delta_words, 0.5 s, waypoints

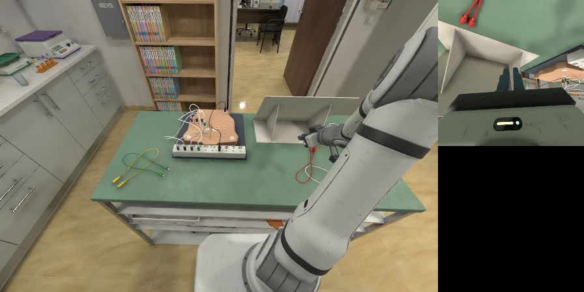R 374 543 542, -17 71 68, -90 16 -40, 9. Base. Head 0 48. Camera 690, 0 74 67, 100 0 0

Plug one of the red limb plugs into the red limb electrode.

R right 79 down 7 near 12 tipaway 8 cw 31 tipleft 8 open 1 B500500500
